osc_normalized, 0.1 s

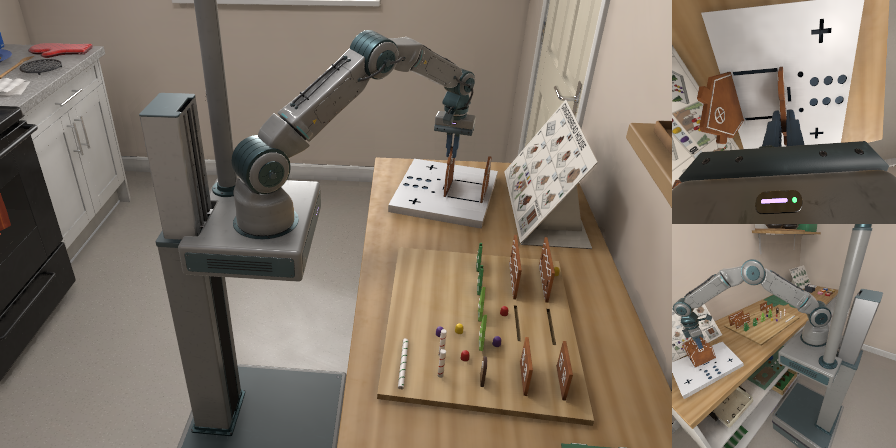R 542 422 148, 0 0 -100, -97 23 0, 6. Base. Camera 395 -1271 984, -10 83 -55, 99 11 -1

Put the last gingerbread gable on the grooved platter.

[0.001, 0.000, -0.008, 0.000, 0.000, 0.000, 0.93, 0.000, 0.000, 0.000]
